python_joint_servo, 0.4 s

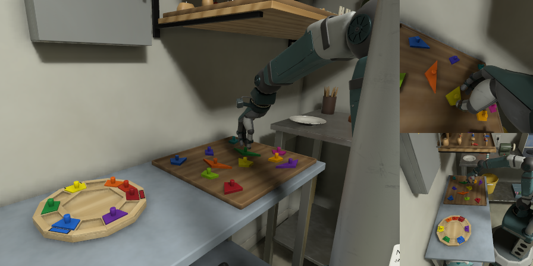R joints -2 7 106 36 1, 568 32 90, -11 0 -99, 99 2 -11, 24, tips 15 27 125, 24 66 125, 6 66 125. Torso joints 395. Base. Camera -216 356 367, 94 -20 -28, -20 -98 1
arm.servo_j([-0.033, 0.115, 1.852, 0.635, 0.010])
arm.gripper.move(0.024)
arm.move_thumb(0.015, 0.027, 0.125)
arm.move_index(0.024, 0.066, 0.125)
arm.move_middle(0.006, 0.066, 0.125)
torso.move(0.395)
base.move(0.000, 0.000, 0.000)

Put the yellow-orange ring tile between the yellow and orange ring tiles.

arm.servo_j([0.186, 0.237, 1.699, 0.692, -0.003])
arm.move_middle(0.006, 0.066, 0.126)
